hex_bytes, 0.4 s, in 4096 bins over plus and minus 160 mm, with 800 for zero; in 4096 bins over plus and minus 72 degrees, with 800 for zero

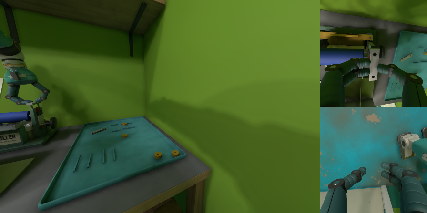R 99 700 -466, 0 100 0, -41 0 91, 33, tips 0 -26 146, 12 24 147, -12 24 147. L -564 78 472, 16 98 8, 86 -18 47, 13, tips 0 15 130, 12 -14 131, -12 -14 131. Base. Head 46 11. Camera 1046, 0 19 98, 100 0 0

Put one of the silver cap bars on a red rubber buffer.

800800800800800800BC98008008008008008008008008007FB7D98BD800800800FFF800800800800800800800800800800800800800800
